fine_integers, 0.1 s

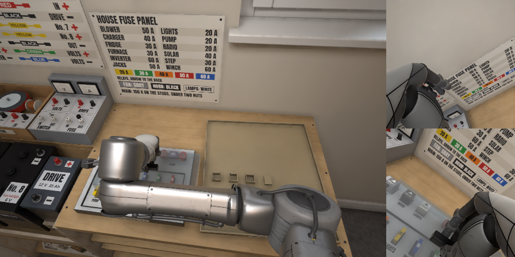R 603 -29 145, 0 0 -100, 100 -10 0, 9, tips 16 38 134, 25 63 135, 6 63 135, -11 46 60. L 688 70 619, 0 0 -100, -100 0 0, 104, tips 9 10 133, 25 -112 135, 7 -113 135, -11 -113 131. Base. Camera 257 -187 711, 65 4 -76, 2 -100 -3
60301,-2930,14490,23270,21093,1,915,1648,3775,13374,2521,6305,13538,619,6316,13480,-1110,4628,6017,68847,7017,61883,22212,-22211,-41,10370,877,991,13309,2490,-11247,13485,651,-11255,13531,-1135,-11324,13129,0,0,0

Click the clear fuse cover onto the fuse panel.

59436,-854,14497,23367,20995,-11,0,1448,5275,12874,2373,5419,13233,657,5688,13196,-1106,4547,6084,68831,7032,61889,22210,-22211,-33,10370,877,991,13309,2491,-11247,13485,652,-11255,13531,-1135,-11324,13129,-5,1,1
